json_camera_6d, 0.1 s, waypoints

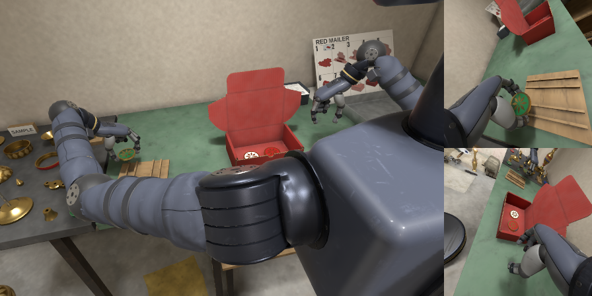R 336 -92 819, 13 82 55, -98 2 19, 28, tips 15 17 124, 15 76 126, 6 44 74, -10 40 67, -21 39 60. L -318 18 839, 7 77 63, -77 45 -46, 51, tips 15 -13 124, 24 -79 125, 6 -79 125, -10 -41 57, -21 -40 52. Base. Camera 1444, -4 -78 -62
{"right": {"position": [0.336, -0.092, 0.819], "rotation": [-0.147, 0.567, -0.811, -0.981, 0.022, 0.194], "gripper": 0.028, "thumb": [0.015, 0.017, 0.124], "index": [0.015, 0.076, 0.126], "middle": [0.006, 0.044, 0.074], "ring": [-0.010, 0.040, 0.067], "little": [-0.021, 0.039, 0.060]}, "left": {"position": [-0.318, 0.018, 0.839], "rotation": [0.638, 0.454, -0.623, -0.767, 0.450, -0.458], "gripper": 0.051, "thumb": [0.015, -0.013, 0.124], "index": [0.024, -0.079, 0.125], "middle": [0.006, -0.079, 0.125], "ring": [-0.010, -0.041, 0.057], "little": [-0.021, -0.040, 0.052]}, "base": [0.000, 0.000, 0.000]}

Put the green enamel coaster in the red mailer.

{"right": {"position": [0.336, -0.092, 0.819], "rotation": [-0.144, 0.569, -0.810, -0.981, 0.023, 0.191], "gripper": 0.028, "thumb": [0.015, 0.017, 0.124], "index": [0.015, 0.076, 0.125], "middle": [0.006, 0.044, 0.074], "ring": [-0.010, 0.040, 0.067], "little": [-0.021, 0.039, 0.060]}, "left": {"position": [-0.239, -0.018, 0.822], "rotation": [0.639, 0.453, -0.622, -0.766, 0.451, -0.458], "gripper": 0.036, "thumb": [0.017, -0.035, 0.121], "index": [0.023, -0.069, 0.124], "middle": [0.006, -0.068, 0.123], "ring": [-0.009, -0.041, 0.057], "little": [-0.021, -0.042, 0.051]}, "base": [0.000, 0.000, 0.000]}
